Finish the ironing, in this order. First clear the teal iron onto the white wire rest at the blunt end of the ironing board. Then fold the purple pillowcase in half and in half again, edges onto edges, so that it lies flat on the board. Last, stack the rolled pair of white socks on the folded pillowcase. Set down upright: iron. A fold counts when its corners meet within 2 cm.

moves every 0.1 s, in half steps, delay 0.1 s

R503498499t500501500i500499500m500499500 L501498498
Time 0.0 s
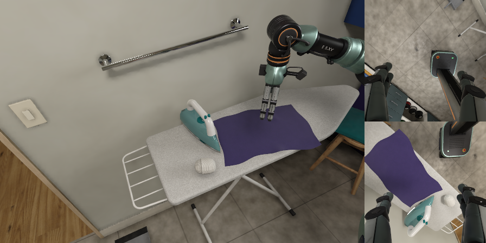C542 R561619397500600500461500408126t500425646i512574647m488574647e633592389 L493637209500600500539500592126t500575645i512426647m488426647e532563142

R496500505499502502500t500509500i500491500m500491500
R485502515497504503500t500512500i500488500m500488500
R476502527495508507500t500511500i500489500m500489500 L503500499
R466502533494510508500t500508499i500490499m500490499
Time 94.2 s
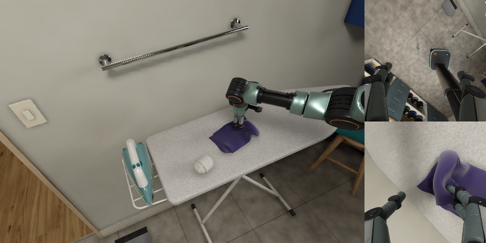C542 R550665433523588541456547423080t500451646i512548647m488548647e601604364 L493572209500600500539500592126t500575645i512426647m488426647e532499142

hold
hold
hold
hold
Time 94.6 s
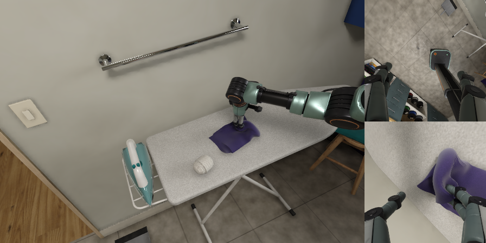C542 R549665433523588541456547423080t500451646i512548647m488548647e601604364 L493572209500600500539500592126t500575645i512426647m488426647e532499142

R508500508497500501500
R512500518495500502500
R516500524
R515502522497500503500
R517502522495500502500
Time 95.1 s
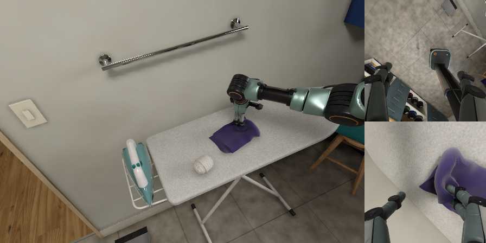C542 R551665437522589539456545422080t500451646i512548647m488548647e602602366 L493572209500600500539500592126t500575645i512426647m488426647e532499142

R516500524495500502500
R513500521497500503500
R513498521497500503500
R508498512
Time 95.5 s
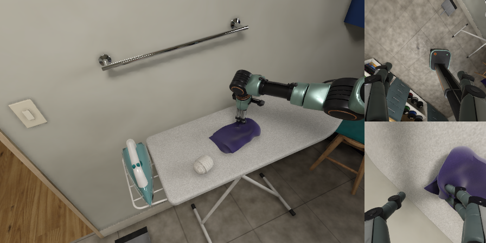C542 R554666441521591536455542421080t500451646i512548647m488548647e602600369 L493572209500600500539500592126t500575645i512426647m488426647e532499142

hold
hold
hold
hold
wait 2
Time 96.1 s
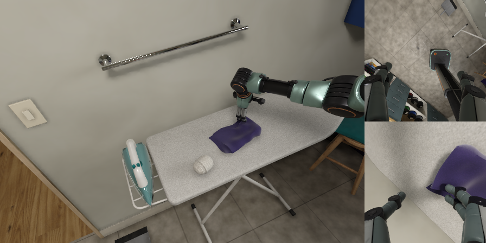C542 R555666443520591535455541421080t500451646i512548647m488548647e602599370 L493572209500600500539500592126t500575645i512426647m488426647e532499142

hold
R502480496t500506500i500495500m500495500
R499464493
R484460480i500495500m500495500
R466470464i500495500m500495500
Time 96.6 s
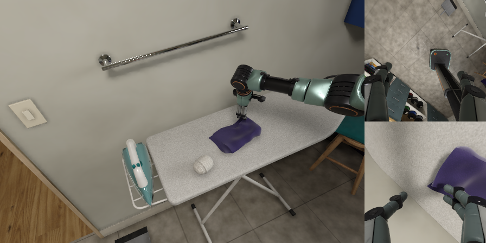C542 R554661442520591535455541421071t500456646i512544647m488544646e603598371 L493572209500600500539500592126t500575645i512426647m488426647e532499142

R448482448t500504500i500495500m500495500
R440492442t500500499i500499500m500499500
R438500437t500504500i500497500m500497500
R436502436m500498500
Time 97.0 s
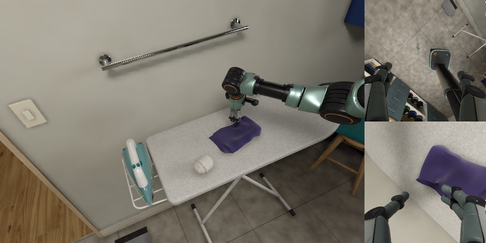C542 R545659433520591535455540420065t500458645i512540647m488540647e599602367 L493572209500600500539500592126t500575645i512426647m488426647e532498142

R438502437t500504500i500497500m500497500
R439500439t500501500i500499500m500499500
R443500441
R447500445
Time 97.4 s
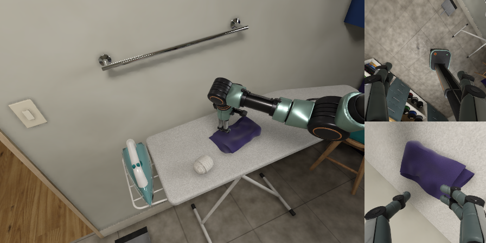C542 R530659419520591535455541421060t500461645i512538647m488538647e588606358 L493572209500600500539500592126t500575645i512426647m488426647e532498142

R456502455
R469500470
R484500482
hold
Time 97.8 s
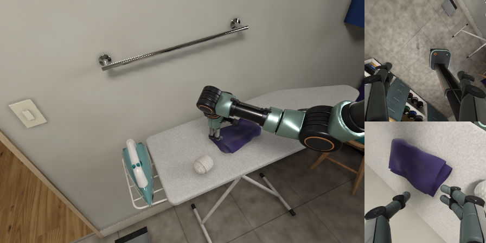C542 R521660410520591535455541421060t500461645i512538647m488538647e580608351 L493572209500600500539500592126t500575645i512426647m488426647e532499142

hold
hold
hold
hold
hold
